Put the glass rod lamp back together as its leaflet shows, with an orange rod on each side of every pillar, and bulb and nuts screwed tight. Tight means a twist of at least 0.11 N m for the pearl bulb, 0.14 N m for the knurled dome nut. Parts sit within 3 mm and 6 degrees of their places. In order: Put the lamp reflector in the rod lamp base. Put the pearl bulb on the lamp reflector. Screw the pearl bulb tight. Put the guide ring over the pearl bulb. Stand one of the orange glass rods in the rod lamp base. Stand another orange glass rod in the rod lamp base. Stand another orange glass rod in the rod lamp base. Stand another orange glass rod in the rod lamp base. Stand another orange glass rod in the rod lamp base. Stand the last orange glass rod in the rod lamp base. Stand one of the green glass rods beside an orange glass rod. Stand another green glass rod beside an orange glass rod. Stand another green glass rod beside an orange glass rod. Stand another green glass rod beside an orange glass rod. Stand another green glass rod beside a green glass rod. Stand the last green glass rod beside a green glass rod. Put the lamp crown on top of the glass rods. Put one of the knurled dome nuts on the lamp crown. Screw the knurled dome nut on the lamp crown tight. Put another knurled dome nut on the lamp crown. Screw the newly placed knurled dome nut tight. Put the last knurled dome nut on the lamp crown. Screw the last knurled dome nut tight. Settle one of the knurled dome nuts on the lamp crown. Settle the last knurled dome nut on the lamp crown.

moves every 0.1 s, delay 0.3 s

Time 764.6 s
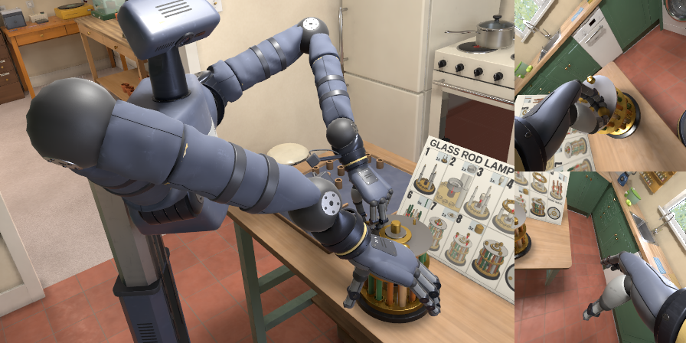C530 R534640384500600500600500496096t515488623i521606624m504606625r487607622l472604602e445548365 L547675478500600500451500587012t515468624i523440625m506441625r490457556l478458551e527585568

L500498499500505500500
hold
hold
hold
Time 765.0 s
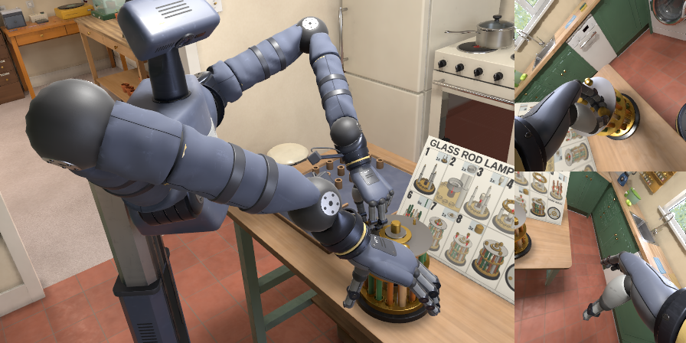C530 R534640384500600500600500496096t515488623i521606624m504606625r487607622l472604602e445549365 L547675478500600500459500591012t515468624i523440625m506441625r490457556l478458551e527583567

Lt495488496i499507498m500505498
Lt500501500i500501500m500501500
Lt500501500i500498500m500498500
Lt500502500i500497500m500496500
L499500500t499502500i500496500m500495500
Lt499503499i500495500m500494500r500501502l500501501
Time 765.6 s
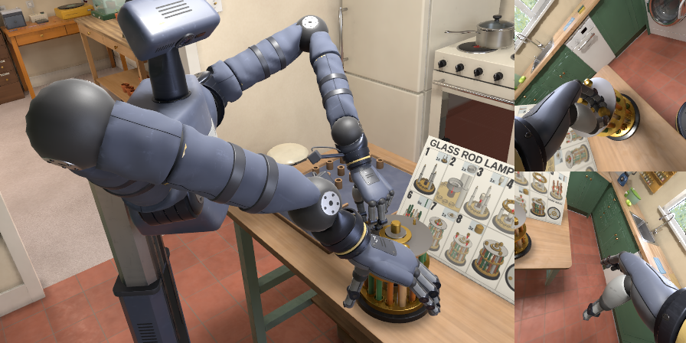C530 R534640384500600500600500496096t515488623i521606624m504606625r487607622l472604602e445549365 L547674478500600500460500591015t516470625i523439625m505441625r490457556l478458551e527583567

Lm500495500r500503503l501503503
Lm501497500r500502506l501502505
Lm501498500r500501504
Lr500500503l500500502
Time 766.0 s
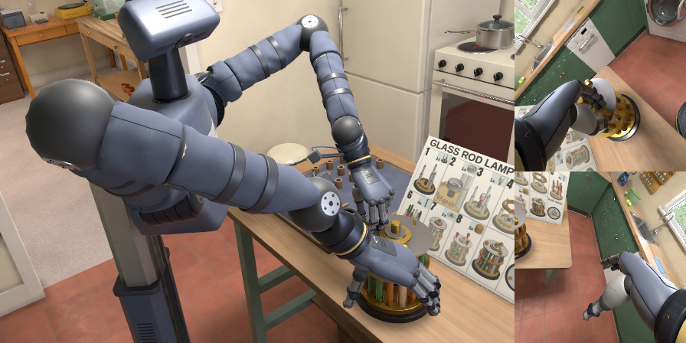C530 R534640384500600500600500496096t515488623i521606624m504606625r487607622l472604602e445549365 L547674478500600500460500592025t515474624i523434625m505434625r490459557l478459552e527582567

Lt500500501r500500502l500500503
Lr500500502
Lr500500502l500500503
Lt500499500r500500502
Lr500500502
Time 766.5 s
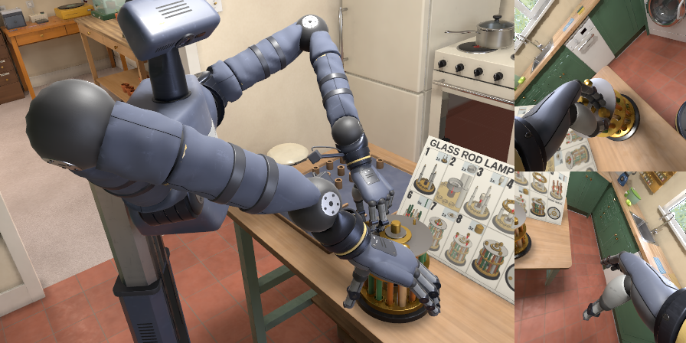C530 R534640384500600500600500496096t515488623i521606624m504606625r487607622l472604602e445549365 L547674478500600500460500592027t515475624i523433625m506433625r490460562l479461557e527582566

L500499501500499500500r500500502l500500501
L500498501500497500500
L499498501500494500500
L500497500500491500500
L500496500500488500500
